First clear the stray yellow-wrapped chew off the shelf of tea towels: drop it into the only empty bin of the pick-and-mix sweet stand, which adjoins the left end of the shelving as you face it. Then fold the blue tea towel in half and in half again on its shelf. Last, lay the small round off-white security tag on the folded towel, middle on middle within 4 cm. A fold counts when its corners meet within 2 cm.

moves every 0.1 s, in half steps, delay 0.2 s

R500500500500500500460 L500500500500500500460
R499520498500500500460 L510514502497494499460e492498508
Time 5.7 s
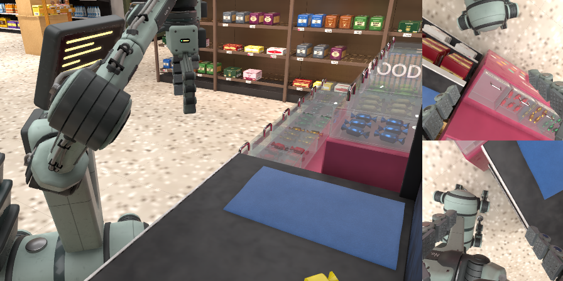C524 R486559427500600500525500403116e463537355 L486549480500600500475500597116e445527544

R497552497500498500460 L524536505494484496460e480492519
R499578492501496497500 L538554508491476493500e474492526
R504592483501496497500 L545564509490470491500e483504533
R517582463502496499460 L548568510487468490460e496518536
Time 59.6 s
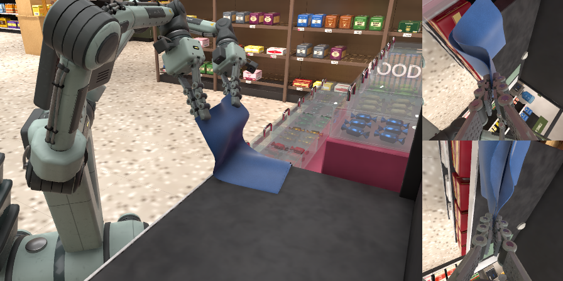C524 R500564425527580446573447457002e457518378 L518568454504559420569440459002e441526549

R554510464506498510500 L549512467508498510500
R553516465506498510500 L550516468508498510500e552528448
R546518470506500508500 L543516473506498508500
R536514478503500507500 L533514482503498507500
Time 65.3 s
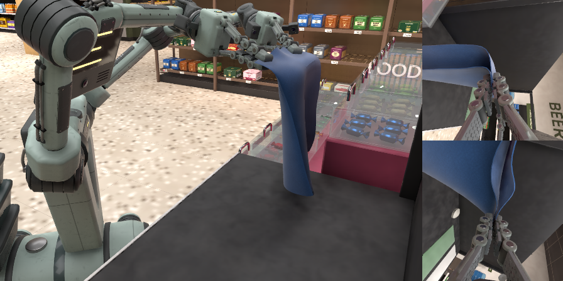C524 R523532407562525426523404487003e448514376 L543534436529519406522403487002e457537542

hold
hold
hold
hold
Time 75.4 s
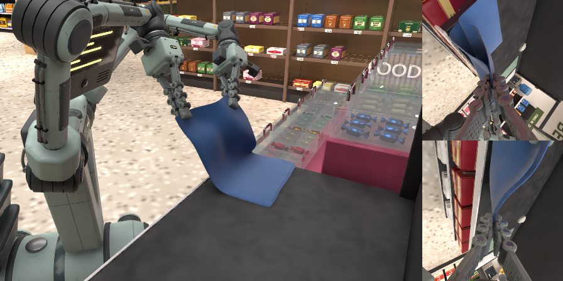C524 R488562424533575443569439460002e447514377 L514564448500554416567438460002e445529548

R567454474492500486500e496498502 L547458489498496490500
R565450475490498480500e498498505 L547454487496496484500
R565448473486498478500e498498505 L548452484495494483500
R562446472485500476500 L549448482492494482500
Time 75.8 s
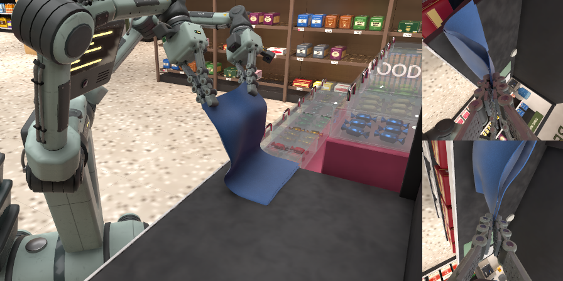C524 R504551418540568439562431464002e447514377 L526553445508553416562431462002e449529541

R558448473485500474500 L549450482491496480500
R553452478483500470500 L547454483489498479500
R545458479481500469500 L542456482486498478500
R542460480481498469500 L540458481486498478500
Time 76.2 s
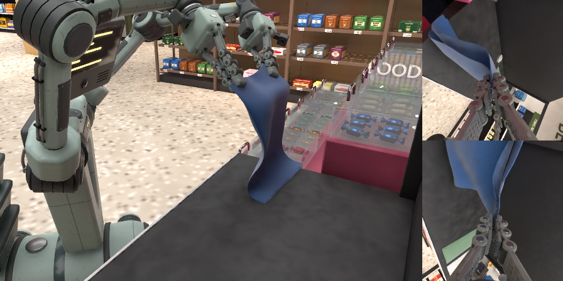C524 R515541413550554433550418471002e447513378 L536544441516547413554422468002e453530535

R539462479481498469500e510506494 L537458480489498479500
R537464480481500469500e516508491 L537460480489498479500
R533472482484500472500 L534466483488498481500
R529476486485500476500e507504497 L529474486490498487500
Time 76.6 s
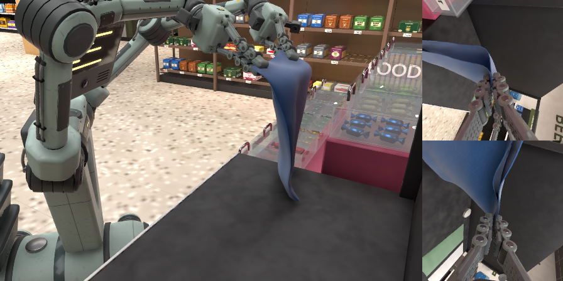C524 R524533409560532427530406483003e448514378 L544535437523536410540412475002e457533531

R521480487487500479500e514510492 L521478489494498490500
R513488490492500486500e516512491 L516486491494500492500
R507494495494500492500e510508494 L509492496
hold
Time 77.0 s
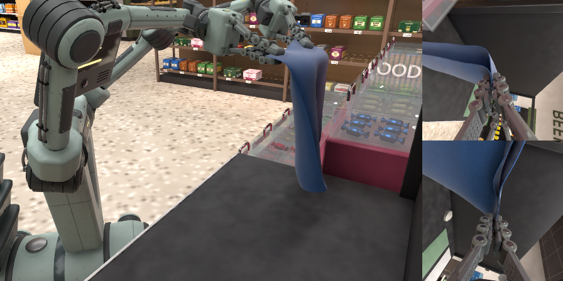C524 R528529406564516425516402492003e451516376 L549530434526529408533408480002e460536528

hold
R500500500
hold
hold
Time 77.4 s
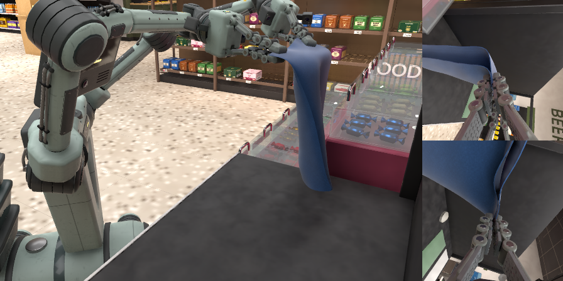C524 R529529406564515425514401493003e451516376 L549530434526528408532407481002e460536528

L500500500
hold
hold
hold
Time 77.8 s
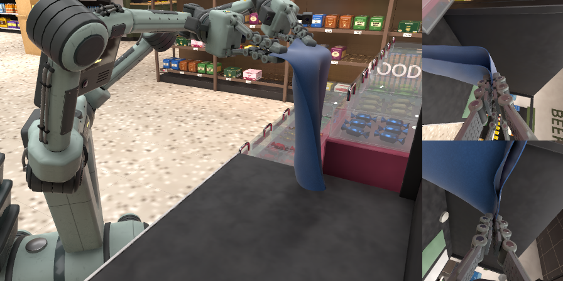C524 R529529406564515425514401493003e451516376 L549530434526528408532407481002e460536528

hold
hold
hold
hold
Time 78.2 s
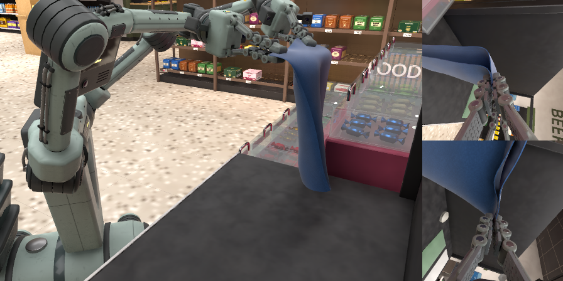C524 R529529406564515425514401493003e451516376 L549530434526528408533407481002e460536528

hold
hold
hold
hold
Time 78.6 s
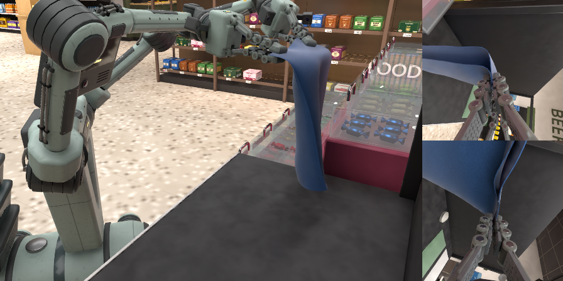C524 R529529406564515425514401493003e451516376 L549530434526528408533407481002e460536528

hold
hold
hold
hold
